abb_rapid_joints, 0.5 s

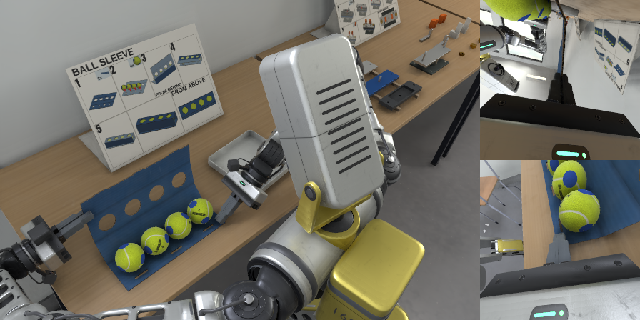R joints 116 44 -139 136 -133 9 37, 318 -30 18, 13 74 -66, 99 -17 1, 0. L joints 87 52 -115 61 20 94 67, 487 232 132, -12 -98 13, 99 -12 -2, 2. Torso joints 283. Base. Camera -110 495 899, 42 -57 -70, -77 -64 6
T_ROB_R: MoveAbsJ [115.7,44.0,-139.1,135.8,-132.8,8.7,37.2], vmax, fine, tool0;
T_ROB_R: g_MoveTo 0.0;
T_ROB_L: MoveAbsJ [87.5,51.9,-115.4,60.5,19.6,93.8,66.9], vmax, fine, tool0;
T_ROB_L: g_MoveTo 1.9;
Set_torso [283.3];
Set_base [0.0,0.0,0.0];

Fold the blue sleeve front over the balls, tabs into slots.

T_ROB_R: MoveAbsJ [114.2,43.9,-138.8,135.3,-133.3,9.4,37.2], vmax, fine, tool0;
T_ROB_R: g_MoveTo 4.3;
T_ROB_L: MoveAbsJ [88.2,55.4,-115.0,65.8,18.2,93.2,57.4], vmax, fine, tool0;
T_ROB_L: g_MoveTo 0.4;
Set_torso [285.9];
Set_base [-0.1,0.0,0.0];
